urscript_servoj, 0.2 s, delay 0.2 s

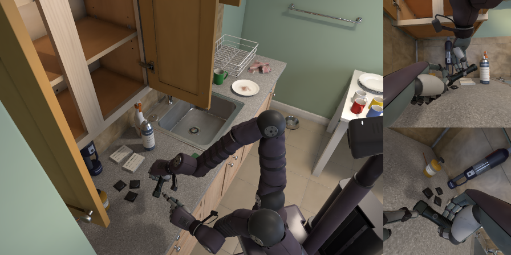R joints -90 8 -115 138 -111 22 95, 474 -453 1039, -6 -27 -96, 89 -45 7, 20, tips 15 23 139, 20 59 140, 4 58 140, -12 57 136, -28 56 121. L joints -57 55 -2 122 1 -65 26, 429 -334 998, 13 -82 -56, -75 29 -60, 0, tips 34 -88 106, 30 -118 140, 5 -32 67, -9 -29 61, -21 -30 56. Torso joints 555. Camera 528 279 2095, -19 -69 -70, -97 25 1
servoj([-1.5628, 0.1338, -2.0157, 2.4126, -1.9339, 0.3878, 1.6637]) # right
rq_move(209) # right
set_thumb([0.015, 0.023, 0.139]) # right
set_index([0.020, 0.059, 0.140]) # right
set_middle([0.004, 0.058, 0.140]) # right
set_ring([-0.012, 0.057, 0.136]) # right
set_little([-0.028, 0.056, 0.121]) # right
servoj([-0.9873, 0.9647, -0.0418, 2.1222, 0.0169, -1.1426, 0.4478]) # left
rq_move(255) # left
set_thumb([0.034, -0.088, 0.106]) # left
set_index([0.030, -0.118, 0.140]) # left
set_middle([0.005, -0.032, 0.067]) # left
set_ring([-0.009, -0.029, 0.061]) # left
set_little([-0.021, -0.030, 0.056]) # left
set_torso([0.555])

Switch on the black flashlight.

servoj([-1.5632, 0.1349, -2.0159, 2.4120, -1.9315, 0.3864, 1.6629]) # right
rq_move(242) # right
set_thumb([0.015, 0.058, 0.127]) # right
set_index([0.020, 0.040, 0.133]) # right
set_middle([0.004, 0.047, 0.136]) # right
set_ring([-0.011, 0.052, 0.135]) # right
servoj([-1.0109, 1.0053, -0.0225, 2.0045, 0.0613, -1.0654, 0.4235]) # left
set_ring([-0.009, -0.028, 0.062]) # left
